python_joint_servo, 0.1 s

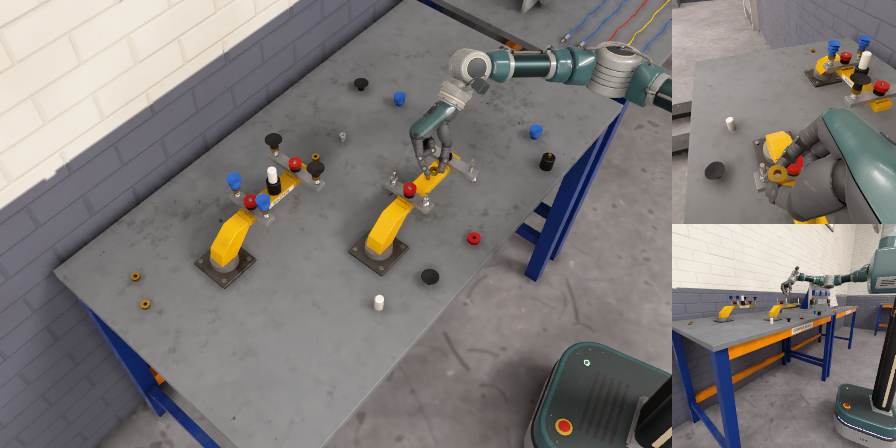R joints 82 23 -73 63 112 -62 3, 636 65 1047, -40 44 -80, 74 67 0, 5, tips 16 33 125, 15 62 126, 7 45 62, -10 43 56, -22 42 51. Torso joints 692. Base. Camera 361 972 2155, 29 -50 -82, -88 -48 -2
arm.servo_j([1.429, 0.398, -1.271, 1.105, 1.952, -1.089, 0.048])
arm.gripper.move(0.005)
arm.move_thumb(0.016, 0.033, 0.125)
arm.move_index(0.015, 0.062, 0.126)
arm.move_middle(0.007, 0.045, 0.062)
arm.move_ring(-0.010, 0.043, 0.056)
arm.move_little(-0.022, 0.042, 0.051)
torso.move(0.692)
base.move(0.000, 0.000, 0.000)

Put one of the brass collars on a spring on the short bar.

arm.servo_j([1.413, 0.345, -1.267, 1.041, 1.940, -1.050, 0.064])
arm.gripper.move(0.000)
arm.move_thumb(0.017, 0.043, 0.122)
arm.move_index(0.017, 0.052, 0.123)
arm.move_little(-0.021, 0.042, 0.052)
